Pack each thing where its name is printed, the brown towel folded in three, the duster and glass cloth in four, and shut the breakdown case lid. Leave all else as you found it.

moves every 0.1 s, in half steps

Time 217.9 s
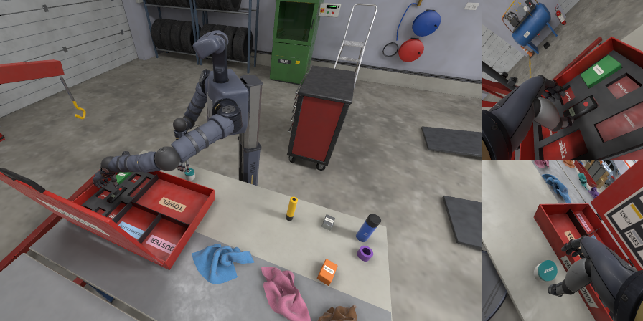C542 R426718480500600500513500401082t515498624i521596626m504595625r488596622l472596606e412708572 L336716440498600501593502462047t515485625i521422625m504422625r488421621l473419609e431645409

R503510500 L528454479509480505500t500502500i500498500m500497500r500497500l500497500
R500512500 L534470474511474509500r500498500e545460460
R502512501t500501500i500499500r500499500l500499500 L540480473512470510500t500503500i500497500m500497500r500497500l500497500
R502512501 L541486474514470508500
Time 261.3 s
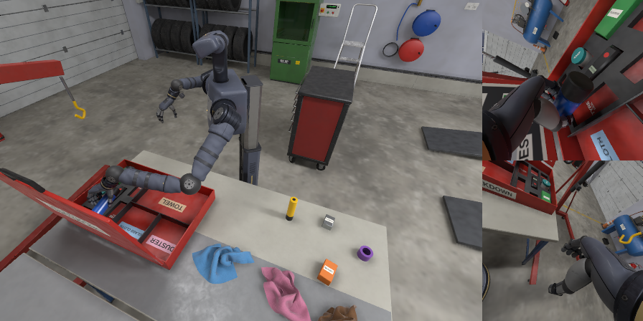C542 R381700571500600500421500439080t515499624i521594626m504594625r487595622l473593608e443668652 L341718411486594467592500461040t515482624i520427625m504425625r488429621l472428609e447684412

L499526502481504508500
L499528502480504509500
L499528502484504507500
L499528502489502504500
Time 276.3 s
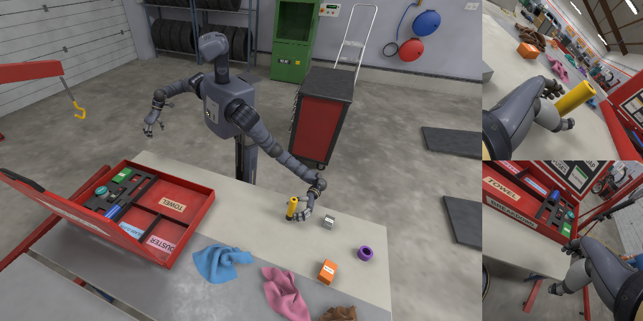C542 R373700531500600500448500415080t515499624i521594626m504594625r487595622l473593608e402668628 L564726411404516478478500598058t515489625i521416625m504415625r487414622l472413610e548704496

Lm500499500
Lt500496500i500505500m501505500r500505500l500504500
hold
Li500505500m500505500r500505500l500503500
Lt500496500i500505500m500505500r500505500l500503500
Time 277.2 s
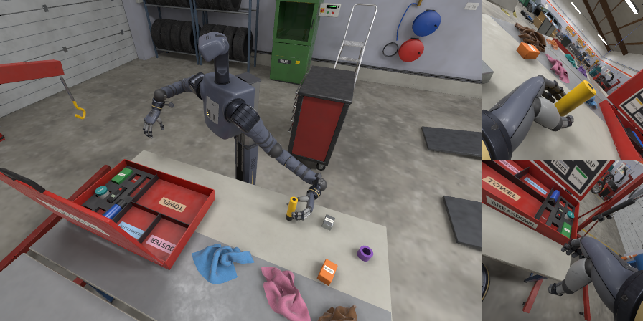C542 R373700531500600500448500415080t515499624i521594626m504594625r487595622l473593608e402668628 L564726411404516478478500598042t515483625i521426625m504426625r487425622l472420610e548704496

Lt500496500i500505500m500505500r500506500l500503500
Lt500495500i500505500m500505500r500506500l500503500
Lt500495500i500505500m500505500r500506500l500503500
Lt500495500i500505500m500502500r500506500l500503500
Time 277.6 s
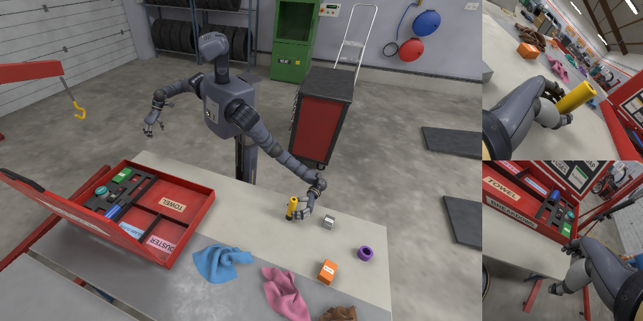C542 R373700531500600500448500415080t515499624i521594626m504594625r487595622l473593608e402668628 L564726411404516478478500598032t515479625i521432626m504431626r487432622l472424610e548704496

Lt500496499i500502499m500501499l500508500
Lt501487497i500505498m500503498r500502499l500510500
Lt501479494i500508497m500505498r500504499
Lt501477494i499510498
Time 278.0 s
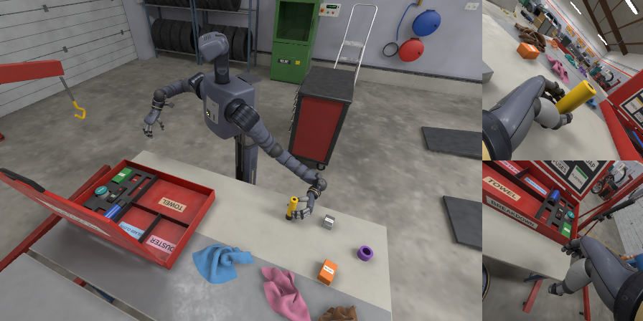C542 R373700531500600500448500415080t515499624i521594626m504594625r487595622l473593608e402668628 L564726411404516478478500598029t516477624i521433625m504432625r487434622l472434610e548704496

Li499511497m500506498r501504499
Lm500507498r501505498
Lt500480495
Lr500504499
L500496500
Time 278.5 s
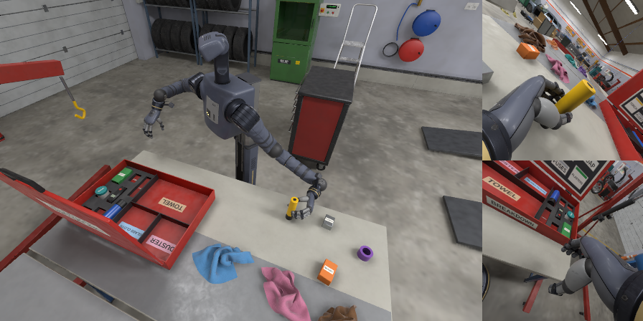C542 R373700531500600500448500415080t515499624i521594626m504594625r487595622l473593608e402668628 L564726411404516478478500598028t516476624i521433625m504432625r487434622l472435610e548704496

L500488500500502500500
L497476500
L487468497497504497500
L471464495492508494500
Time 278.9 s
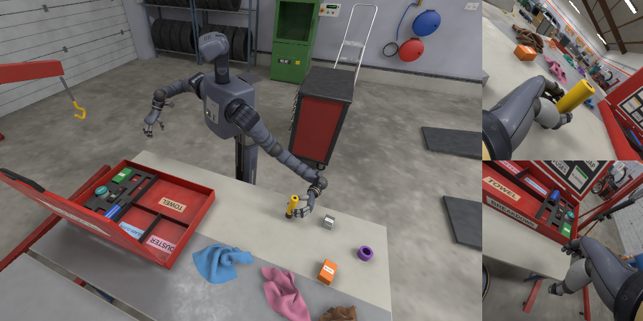C542 R373700531500600500448500415080t515499624i521594626m504594625r487595622l473593608e402668628 L563723411403516480479500598028t516476624i520433625m504432625r487434622l472435610e548703497

L452464489488512490500
L434466486483518489500
L424466482480520486500
L418464480480522484500
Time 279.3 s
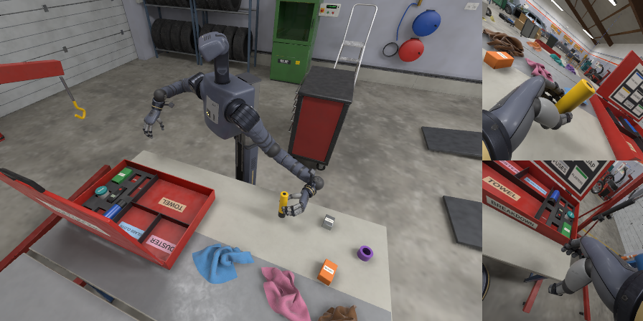C542 R373700531500600500448500415080t515499624i521594626m504594625r487595622l473593608e402668628 L549715408403524489493514599028t516476624i520433625m504432625r487434622l472435610e545705498

L415464481480522484500
L416466483480522484500
L416466483480522484500e509496495
L417466482480522484500e518492494
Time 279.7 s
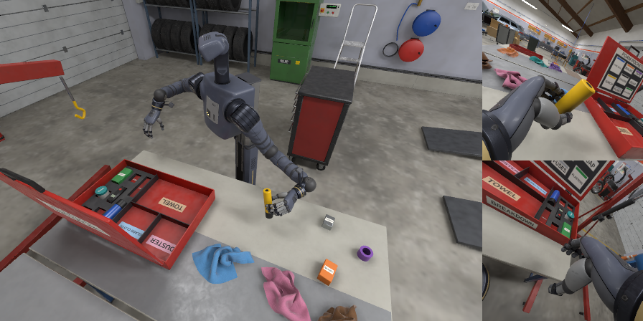C542 R373700531500600500448500415080t515499624i521594626m504594625r487595622l473593608e402668628 L531708405406535501512529595028t516476624i520433625m504432625r487434622l472435610e544706496

L417466485480522484500
L416468486478522482500t499480494r501504499
L415474491478522482500
L414482498480522484500
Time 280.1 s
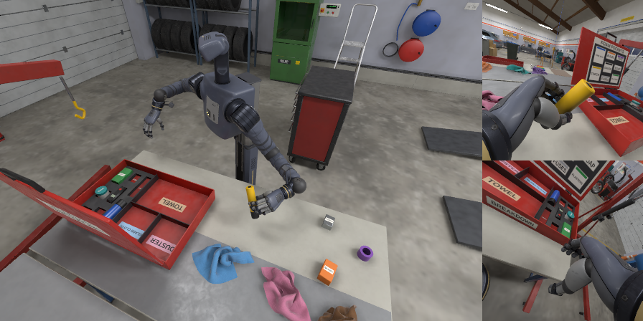C542 R373700531500600500448500415080t515499624i521594626m504594625r487595622l473593608e402668628 L512702402413548510532540586028t515476624i520433625m504432625r487434622l472435610e545707491

L414488505480522484500
L414494508480522484500
L413498509480522484500
L413498512480522484500
